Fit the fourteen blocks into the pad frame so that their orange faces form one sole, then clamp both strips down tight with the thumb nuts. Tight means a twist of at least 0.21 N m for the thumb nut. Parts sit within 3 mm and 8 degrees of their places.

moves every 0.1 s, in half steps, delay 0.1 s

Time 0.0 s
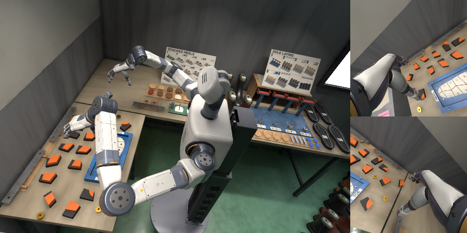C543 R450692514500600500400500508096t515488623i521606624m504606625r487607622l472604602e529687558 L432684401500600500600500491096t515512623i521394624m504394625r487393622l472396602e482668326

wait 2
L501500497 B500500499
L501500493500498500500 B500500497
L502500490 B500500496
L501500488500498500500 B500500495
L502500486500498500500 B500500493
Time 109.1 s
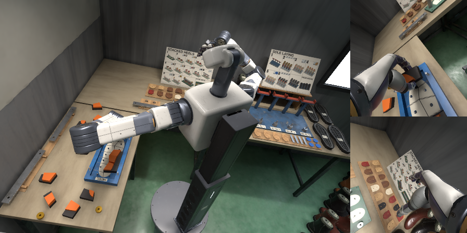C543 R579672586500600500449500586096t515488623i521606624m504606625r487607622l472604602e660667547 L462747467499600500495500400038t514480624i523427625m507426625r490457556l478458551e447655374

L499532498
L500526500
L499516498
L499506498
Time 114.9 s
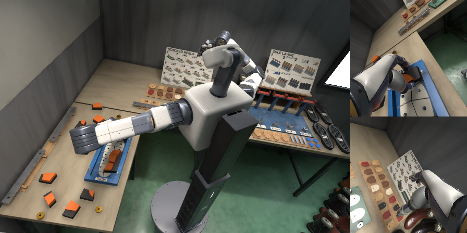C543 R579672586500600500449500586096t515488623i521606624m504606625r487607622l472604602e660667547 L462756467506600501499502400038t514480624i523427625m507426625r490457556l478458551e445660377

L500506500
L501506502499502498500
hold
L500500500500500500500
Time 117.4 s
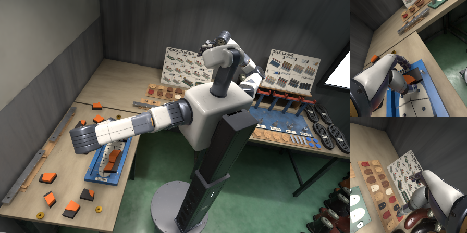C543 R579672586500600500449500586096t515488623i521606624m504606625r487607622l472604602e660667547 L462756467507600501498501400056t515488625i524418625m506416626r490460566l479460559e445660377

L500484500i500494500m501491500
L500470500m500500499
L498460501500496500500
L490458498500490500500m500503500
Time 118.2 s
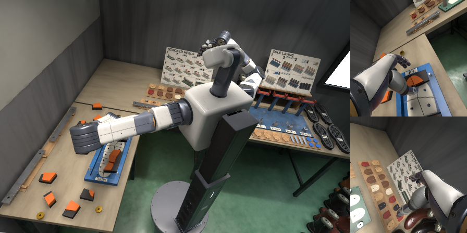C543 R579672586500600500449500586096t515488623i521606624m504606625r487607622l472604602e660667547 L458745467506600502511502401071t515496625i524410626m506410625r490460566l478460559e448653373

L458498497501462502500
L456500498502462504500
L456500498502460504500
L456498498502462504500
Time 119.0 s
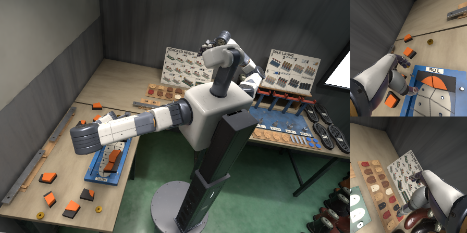C543 R579672586500600500449500586096t515488623i521606624m504606625r487607622l472604602e660667547 L438744465500600506564504423071t515496625i524410626m506410625r490460566l478460559e448654373

L457500495499462503500
L457500495499462503500
L457500495499462503500
L457502495499462503500
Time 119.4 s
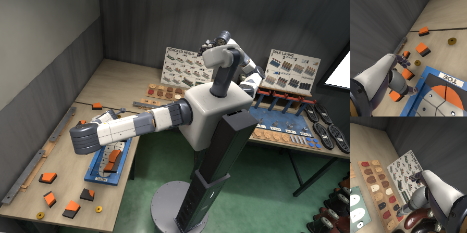C543 R579672586500600500449500586096t515488623i521606624m504606625r487607622l472604602e660667547 L429744464497600505582505443071t515496625i524410626m506410625r490460566l478460559e446657375

L456502498499462503500
L457504499497462504500
L460508500497464504500
L463514498498468501500
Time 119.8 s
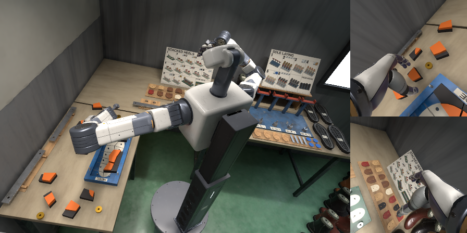C543 R579672586500600500449500586096t515488623i521606624m504606625r487607622l472604602e660667547 L420745463494600503594506467071t515496625i524410626m506410625r490460566l478460559e444662379

L470520497498476501500
L483530497498488501500
L495532498
L499526498501498502500
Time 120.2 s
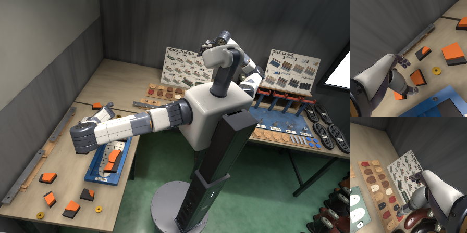C543 R579672586500600500449500586096t515488623i521606624m504606625r487607622l472604602e660667547 L415750463494600501598507481071t515496625i524410626m506410625r490460566l478460559e443666383

L500514500
L500506500500500500500
hold
hold
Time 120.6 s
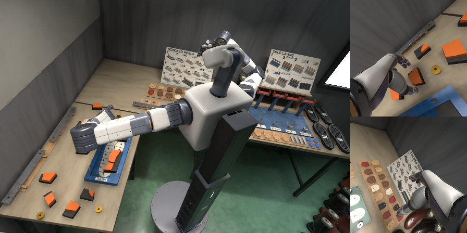C543 R579672586500600500449500586096t515488623i521606624m504606625r487607622l472604602e660667547 L415752463493600501598507482071t515496625i524410626m506410625r490460566l478460559e443667384

Lt500497500i500503500m500503500
L500500500t500496500i500501500m500502500
L498502501t500498500i500502500m500503500
L499506503t500495500i500502500m500503500r500500499
L501510502t499500500i500501500m500501500r500501500
L500510500t500501500r500501500
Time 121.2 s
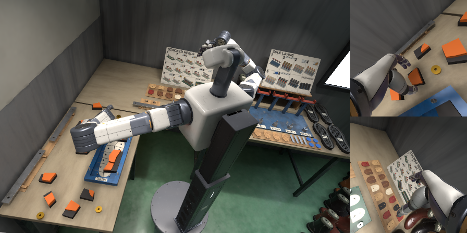C543 R579672586500600500449500586096t515488623i521606624m504606625r487607622l472604602e660667547 L415753463493600501598507481063t515491625i524413626m506414626r490460566l478460559e442667384

L498512501
L499512503r500499500
L501512502
L500510500
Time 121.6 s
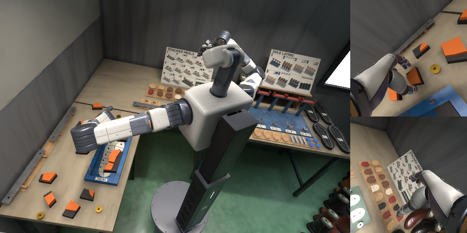C543 R579672586500600500449500586096t515488623i521606624m504606625r487607622l472604602e660667547 L414755463493600501598507481065t515493625i524413626m506414625r490460566l478460559e442668385

L500510500
L500510500
L500510500
L500508500
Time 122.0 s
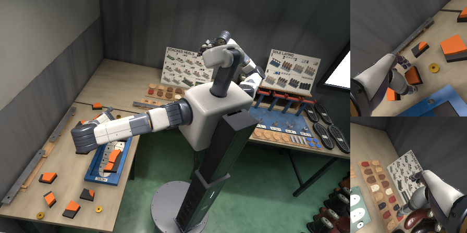C543 R579672586500600500449500586096t515488623i521606624m504606625r487607622l472604602e660667547 L414758463493600501598507481065t515493625i524413626m506413625r490459566l478460559e442669386

L500506500
hold
hold
hold
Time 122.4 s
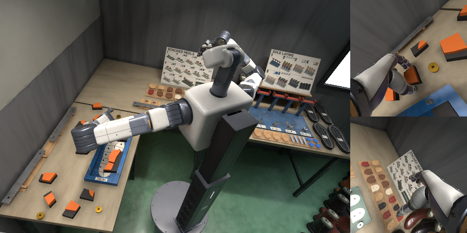C543 R579672586500600500449500586096t515488623i521606624m504606625r487607622l472604602e660667547 L414759463493600501598507481065t515493625i524413626m506413625r490459566l478460559e442670386

Lt500496500i500504500m500505500
hold
Lt500496500i500504500m500505500
Lt500496500i500504500m500505500
Lt500496500i500505500m500505500
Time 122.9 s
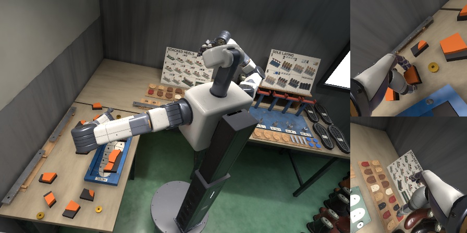C543 R579672586500600500449500586096t515488623i521606624m504606625r487607622l472604602e660667547 L414759463493600501598507481054t515488625i524418626m506420626r490459566l478460559e442670386

Lt500496500i500505500m500505500
Lt500496500i500505500m500505500
Lt500496500i500500499m500505500
Lt500501500i500499500m500505500
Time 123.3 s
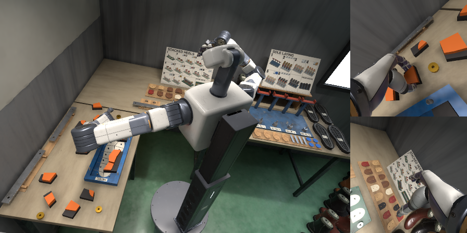C543 R579672586500600500449500586096t515488623i521606624m504606625r487607622l472604602e660667547 L414759463493600501598507481046t515485625i524422625m506426626r490459566l478460559e442670386

Lt500498500i500503500m500502500
Lt500490499i499506500m500504499r500500498l501500499
Lt501483497i499509499m500506497r500500497l501500497
Lt501481497i499509499m500508497r500500497
Lt501481496i499510498m500509497r500500497l500500498
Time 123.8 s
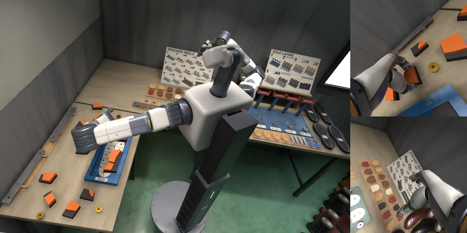C543 R579672586500600500449500586096t515488623i521606624m504606625r487607622l472604602e660667547 L414759463493600501598507481043t515483624i523423626m506427625r490459564l479460557e442670386

Lt501482497r500500497l500500498
Lr500500497l500499498
Lr500500497l501499498
hold
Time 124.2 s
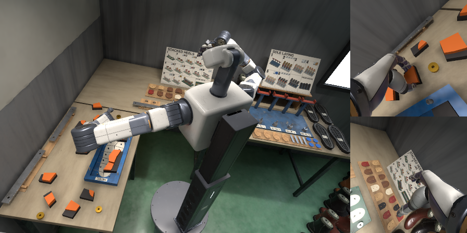C543 R579672586500600500449500586096t515488623i521606624m504606625r487607622l472604602e660667547 L414759463493600501598507481043t515483624i523424625m507427625r490460559l479459554e442670386

L500496500r500499497l500499498
L500490500
L499478503
L499466503r499499499l500500499
L501454502
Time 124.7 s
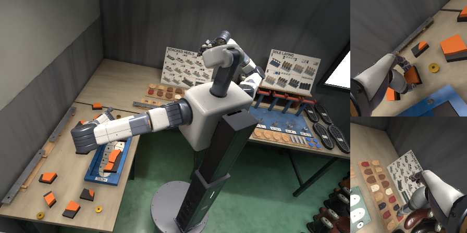C543 R579672586500600500449500586096t515488623i521606624m504606625r487607622l472604602e660667547 L414756463493600501598507481043t515483624i523424625m507427625r490459557l479458552e442668385

L502448499
L505448497500508500500
L510454497500520500500
L516468496500530500500
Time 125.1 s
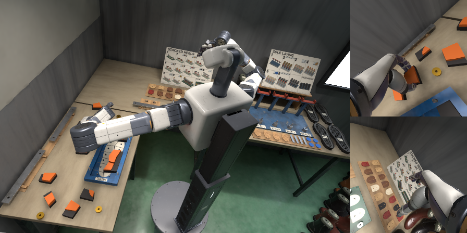C543 R579672586500600500449500586096t515488623i521606624m504606625r487607622l472604602e660667547 L415746463493600502597507478043t515483624i523424625m507428625r490458556l478459551e444663380

L518482495500536500500
L520490495500538500500
L521492496500538500500
L521494496500538500500
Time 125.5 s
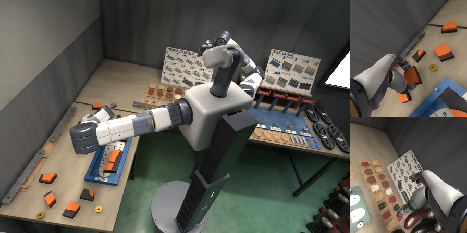C543 R579672586500600500449500586096t515488623i521606624m504606625r487607622l472604602e660667547 L419742462493600503588507454043t515483624i523424625m507428625r490458556l478459551e446656375

L519496497500540500500
L518498495500540500500
L520498495500540500500e514484479
L520500495500540500500t502481497r500499499
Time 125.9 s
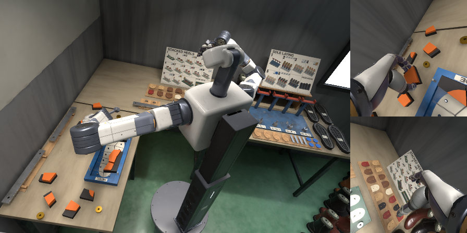C543 R579672586500600500449500586096t515488623i521606624m504606625r487607622l472604602e660667547 L423741462494600504572507431043t515483624i523424625m507428625r490458556l478459551e449652371

L520498499502538499500
L519498497499538498500
L519498497500538500500
L520500495500540500500
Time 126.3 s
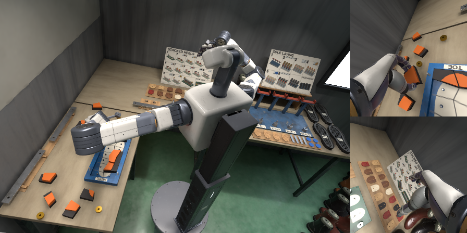C543 R579672586500600500449500586096t515488623i521606624m504606625r487607622l472604602e660667547 L427741462496600505550507414043t515483625i523424625m507428625r490457556l478459551e451649369

L520500495499540498500
L516500496499534498500
L514500497502530499500
L515502499502528499500e491472522
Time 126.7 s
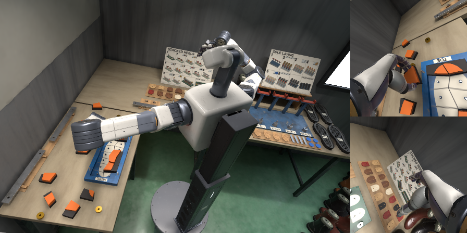C543 R579672586500600500449500586096t515488623i521606624m504606625r487607622l472604602e660667547 L431741461498600506526506404043t515483625i523424625m507428625r490457556l478459551e450643371

L513502498500524500500
L511500499500520500500
L510498497500520500500
L511498499500522500500
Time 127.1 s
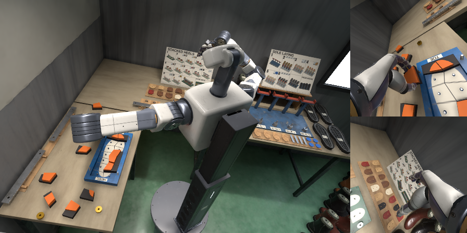C543 R579672586500600500449500586096t515488623i521606624m504606625r487607622l472604602e660667547 L433741460499600507511507401042t515483625i523424625m507428625r490457556l478459551e450642372

L514500497500528500500
L519502497500534500500
L521500498500538500500
L519500497500538500500
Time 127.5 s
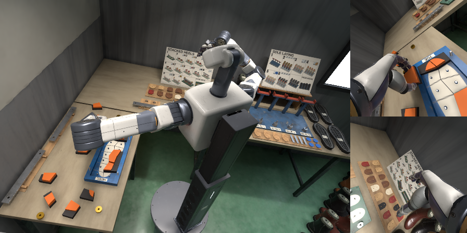C543 R579672586500600500449500586096t515488623i521606624m504606625r487607622l472604602e660667547 L437741460500600507490507401042t515483625i523424625m507428625r490457556l478459551e450647370

L513500498500526500500
hold
L500500500500502500500
hold
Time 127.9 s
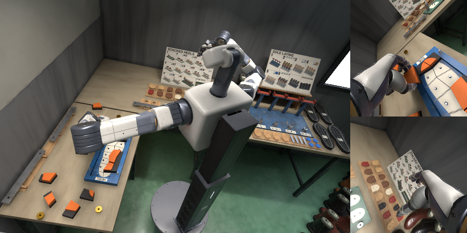C543 R579672586500600500449500586096t515488623i521606624m504606625r487607622l472604602e660667547 L439741460501600507475507403042t515483625i523424625m507428625r490457556l478459551e450649370

hold
L508500498500516500500
L516500496500532500500
L519500497500538500500
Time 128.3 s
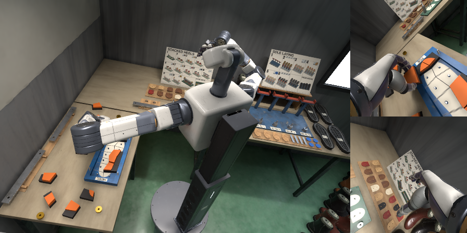C543 R579672586500600500449500586096t515488623i521606624m504606625r487607622l472604602e660667547 L440741459502600507465507407042t515483625i523424625m507428625r490457556l478459551e450650370

L519500497500538500500
L520500499500538500500
L519500497500540500500
L519500497499540498500
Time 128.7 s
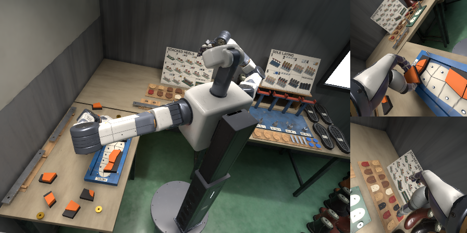C543 R579672586500600500449500586096t515488623i521606624m504606625r487607622l472604602e660667547 L445741459503600506440507420042t515483625i523424625m507428625r490457556l478459551e448653372

L519500497499538498500
L520500499500538500500
L520498499500540500500
L521498498500540500500
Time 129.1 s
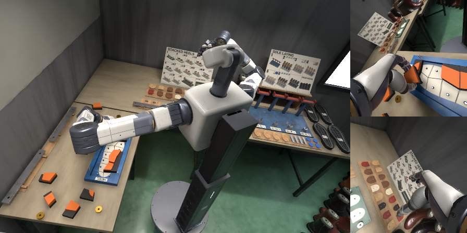C543 R579672586500600500449500586096t515488623i521606624m504606625r487607622l472604602e660667547 L449741458505600505420507440042t515483625i523424625m507428625r490457556l478459551e446657376

L521500496498538501500
L521500496498538501500
L521500496499540498500
L521500496499540498500
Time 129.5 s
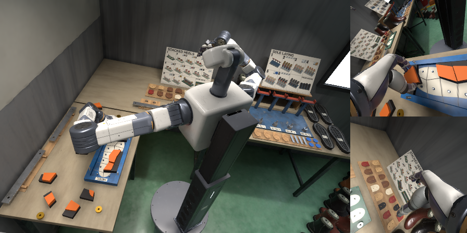C543 R579672586500600500449500586096t515488623i521606624m504606625r487607622l472604602e660667547 L453741457506600503407507464042t515483625i523424625m507428625r490457556l478459551e444661379

L519502497500540500500
L521502496500540500500
L521502496499538498500
L519502497497536499500
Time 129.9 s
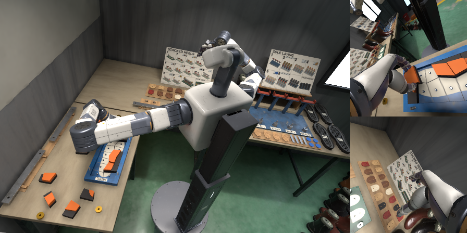C543 R579672586500600500449500586096t515488623i521606624m504606625r487607622l472604602e660667547 L457742456507600501401507492042t515483625i523424625m507428625r490457556l478459551e442666384

L517504498498534501500
L517504498500530500500
L513506498500524500500
L508512498500518500500i500509499m499508498
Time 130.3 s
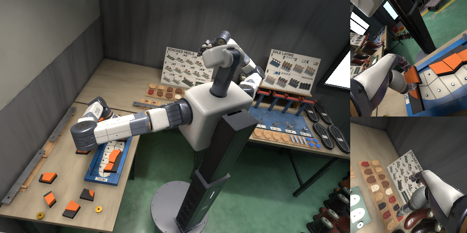C543 R579672586500600500449500586096t515488623i521606624m504606625r487607622l472604602e660667547 L461743456507600499401507513042t515483625i523424625m507428625r490457556l478459551e441669388

L506520499500510500500
L503520501
L500514500
L500506500
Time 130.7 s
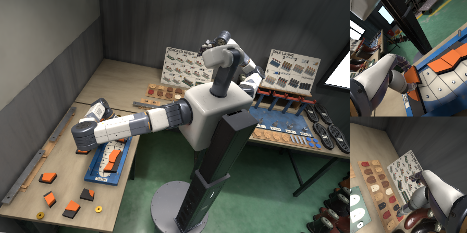C543 R579672586500600500449500586096t515488623i521606624m504606625r487607622l472604602e660667547 L461746456507600499402507518042t515483625i524423625m506427625r490457556l478459551e441671390

hold
L500500500500502500500
hold
hold
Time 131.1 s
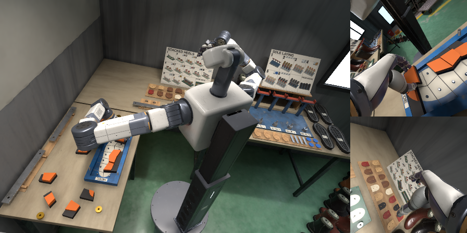C543 R579672586500600500449500586096t515488623i521606624m504606625r487607622l472604602e660667547 L461747456507600499402507519042t515483625i524423625m506427625r490457556l478459551e441672390

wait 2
L500498500498502501500
L500500500
L500506500497502499500
L499510498
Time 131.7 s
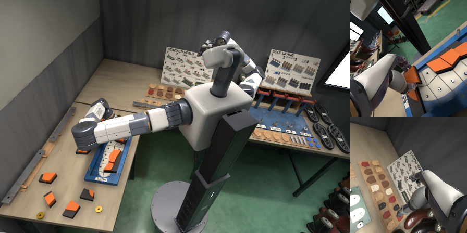C543 R579672586500600500449500586096t515488623i521606624m504606625r487607622l472604602e660667547 L461747456507600498402507519042t515483625i524423625m506427625r490457556l478459551e441672391

L500510500
L500508500
L500508500
L499510498
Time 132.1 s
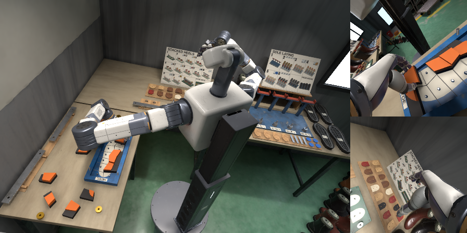C543 R579672586500600500449500586096t515488623i521606624m504606625r487607622l472604602e660667547 L461749456507600497402508520042t515483625i524423625m506427625r490457556l478459551e441673391

L499510498
L500508500
L500508500
L500508500
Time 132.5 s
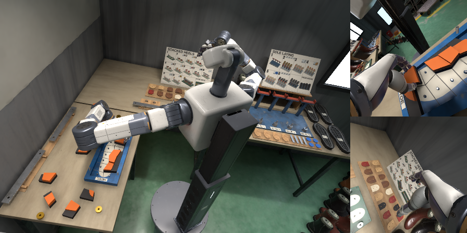C543 R579672586500600500449500586096t515488623i521606624m504606625r487607622l472604602e660667547 L461751456507600497402508520042t515483625i524423625m506427625r490457556l478459551e441674392

L500508500
L501508502
L501508502
L500508500
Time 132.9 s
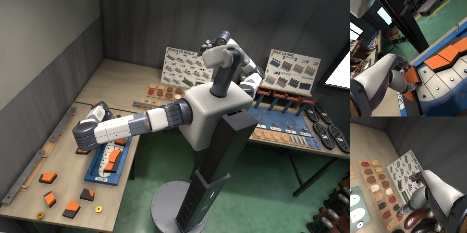C543 R579672586500600500449500586096t515488623i521606624m504606625r487607622l472604602e660667547 L461752456507600497402508520042t515483625i524423625m506427625r490457556l478459551e441675392

L500508500
L501510502
L501510502
L500508500
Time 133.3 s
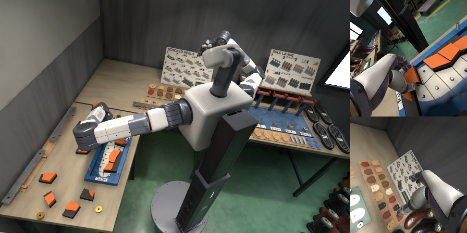C543 R579672586500600500449500586096t515488623i521606624m504606625r487607622l472604602e660667547 L461754456507600497402508520042t515483625i524423625m506427625r490457556l478459551e441676393

L500508500
L500508500
L500508500
L499506498
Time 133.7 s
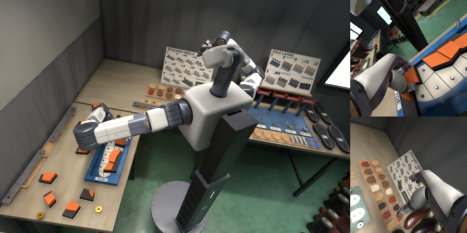C543 R579672586500600500449500586096t515488623i521606624m504606625r487607622l472604602e660667547 L461756456507600497402508520042t515483625i524423625m506427625r490457556l478459551e441676393

hold
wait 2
Lt501491498i500505499m500504499
Lt501500500i500501500m500501500
Lt500502500i500498500m500498500
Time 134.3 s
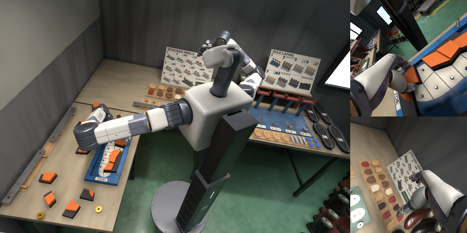C543 R579672586500600500449500586096t515488623i521606624m504606625r487607622l472604602e660667547 L461757456507600497402507520045t515484624i524423625m506427625r490457556l478459551e441677393

Lt500504500i500496500m500496500
Lt500509500i500490500m500487500r500501502l500501502
Lr500503503l500501504
Lt500504500i500496500r500502506l500501503
Lr500501504l501502503
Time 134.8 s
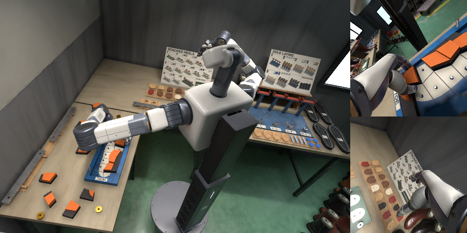C543 R579672586500600500449500586096t515488623i521606624m504606625r487607622l472604602e660667547 L461757456507600497402508520064t515493625i524413626m506415626r490460559l478460554e441677393

Lm501500500l501502503
Li500501500m500501500r500500502l501501503
Lr500500502
Lr500500502l500500502
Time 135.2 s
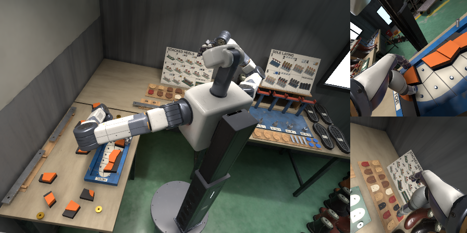C543 R579672586500600500449500586096t515488623i521606624m504606625r487607622l472604602e660667547 L461757456507600497402508520063t515493624i524414626m506414626r490460564l479462559e441677393

Lr500500502
Lt500504500i500496500m500496500r500500502
L500494500l500499501
L500486500
L498474501
L499464503
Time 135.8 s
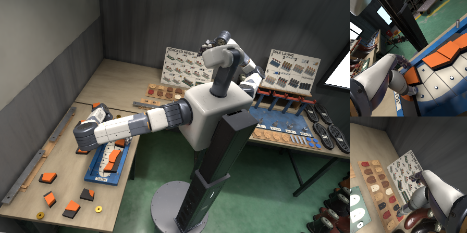C543 R579672586500600500449500586096t515488623i521606624m504606625r487607622l472604602e660667547 L461755456507600497402508520071t515496625i524410626m506411625r490460566l478461560e441676393

L496460509502490499500
L489464514502478499500
L486476521500470500500
L483486524500464500500
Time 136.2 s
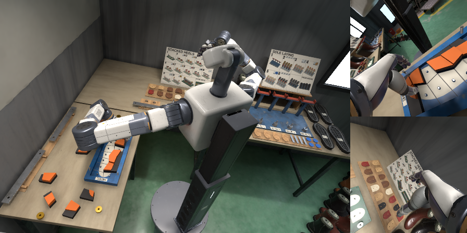C543 R579672586500600500449500586096t515488623i521606624m504606625r487607622l472604602e660667547 L460748457507600498401508513071t515496624i524410626m506411625r490460566l478461560e441673391

L482492527500462500500
L482494527500460500500
L482496527501460502500
L480498526501460502500
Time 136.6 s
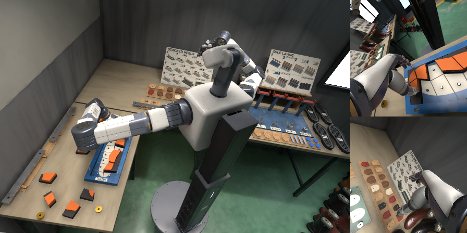C543 R579672586500600500449500586096t515488623i521606624m504606625r487607622l472604602e660667547 L456746464507600500402507482071t515496624i524410626m506411625r490460566l478461560e441671388

L480498526502462499500
L480500526502460499500
L480500526501460502500
L480500526501460502500
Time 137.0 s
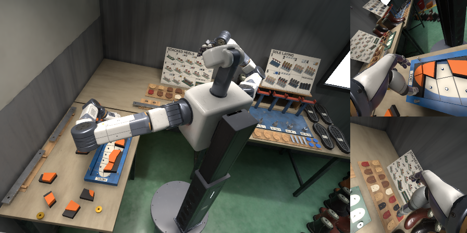C543 R579672586500600500449500586096t515488623i521606624m504606625r487607622l472604602e660667547 L452745469507600503411507455071t515496624i524410626m506411625r490460566l478461560e442669387

L480500528500462500500
L480500528500460500500
L480500528501460502500
L481500525501460502500
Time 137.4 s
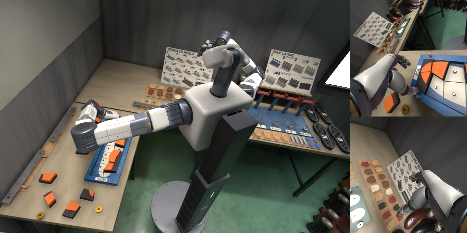C543 R579672586500600500449500586096t515488623i521606624m504606625r487607622l472604602e660667547 L447745475506600504427507432071t515496624i524410626m506411625r490460566l478461560e442669386

L481500525503460501500
L482500527503462501500
L482500527500462500500
L481500530500460500500
